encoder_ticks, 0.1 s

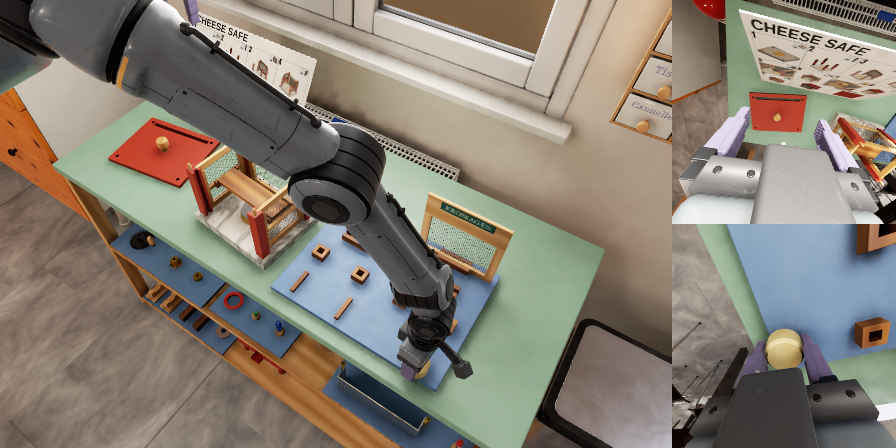R joints 33 52 -118 39 -11 20 20, 237 -630 34, 0 0 -100, 99 -11 0, 49. L joints 30 -2 11 74 -29 -106 19, 587 259 339, 0 0 -100, 0 -100 0, 94. Torso joints 785. Base. Camera -177 -714 978, 52 34 -79, 55 -84 0
2425,2644,705,2490,1928,2271,2270,49,2392,2022,2171,2892,1722,848,2270,94,785,0,0,2048

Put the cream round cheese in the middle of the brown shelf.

2439,2662,703,2522,1922,2259,2264,46,2392,2022,2171,2892,1723,848,2270,94,785,0,0,2048
